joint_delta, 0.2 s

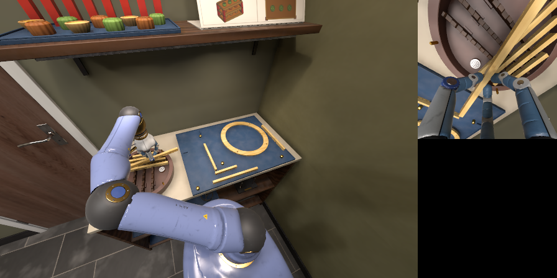R joints -74 61 -82 86 60 85 -17, 503 255 962, 0 -1 -100, 99 15 0, 16, tips 0 -17 146, 13 8 145, -13 8 146. Torso joints 506. Base. Camera 15 125 1531, 65 -23 -73, -33 -94 0

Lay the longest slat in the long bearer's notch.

R478528500456530521654496t500502499i500499500m501499499 T501 B500500500
